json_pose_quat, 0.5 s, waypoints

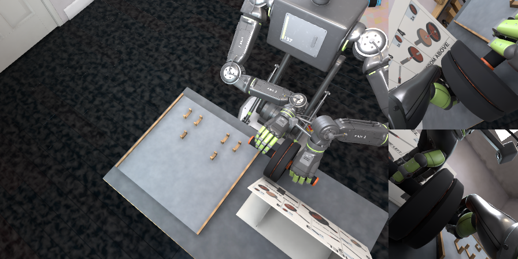R 487 118 85, 76 -10 -64, 65 4 76, 25, tips 16 26 124, 21 66 126, 4 67 125, -13 67 122, -27 63 109. L 489 268 87, -9 16 -98, -99 4 10, 26, tips 16 -25 124, 21 -66 125, 5 -66 126, -12 -66 121, -28 -63 109. Base. Camera 941 250 1156, -30 -34 -89, -62 78 -8
{"right": {"position": [0.487, 0.118, 0.085], "rotation": [0.335, 0.644, 0.637, 0.259], "gripper": 0.025, "thumb": [0.016, 0.026, 0.124], "index": [0.021, 0.066, 0.126], "middle": [0.004, 0.067, 0.125], "ring": [-0.013, 0.067, 0.122], "little": [-0.027, 0.063, 0.109]}, "left": {"position": [0.489, 0.268, 0.087], "rotation": [0.023, -0.687, 0.721, 0.090], "gripper": 0.026, "thumb": [0.016, -0.025, 0.124], "index": [0.021, -0.066, 0.125], "middle": [0.005, -0.066, 0.126], "ring": [-0.012, -0.066, 0.121], "little": [-0.028, -0.063, 0.109]}, "base": [0.000, 0.000, 0.000]}

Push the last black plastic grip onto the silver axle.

{"right": {"position": [0.487, 0.119, 0.084], "rotation": [0.335, 0.640, 0.641, 0.257], "gripper": 0.061, "thumb": [0.016, 0.006, 0.124], "index": [0.022, 0.088, 0.125], "middle": [0.004, 0.087, 0.125], "ring": [-0.013, 0.084, 0.122], "little": [-0.029, 0.087, 0.110]}, "left": {"position": [0.490, 0.267, 0.087], "rotation": [0.022, -0.689, 0.718, 0.091], "gripper": 0.061, "thumb": [0.016, -0.005, 0.124], "index": [0.021, -0.087, 0.125], "middle": [0.004, -0.085, 0.126], "ring": [-0.012, -0.085, 0.121], "little": [-0.028, -0.087, 0.109]}, "base": [0.000, 0.001, 0.000]}
